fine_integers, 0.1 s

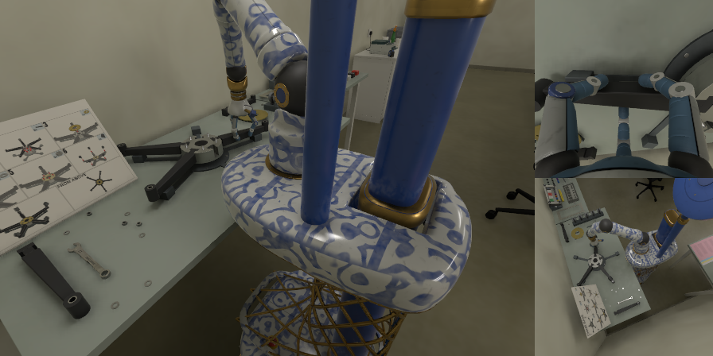R 472 -261 836, 3 -1 -100, 72 69 2, 54, tips 0 -34 146, 29 16 146, -33 19 147. Base. Camera -207 488 1296, 49 -66 -56, -82 -58 -3
47211,-26107,83554,12182,28575,43,5397,0,-3393,14582,2880,1575,14610,-3326,1880,14697,0,0,0

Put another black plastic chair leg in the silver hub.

47214,-26104,83560,12181,28575,43,5586,0,-3604,14635,3118,1782,14633,-3125,1779,14699,8,10,-3
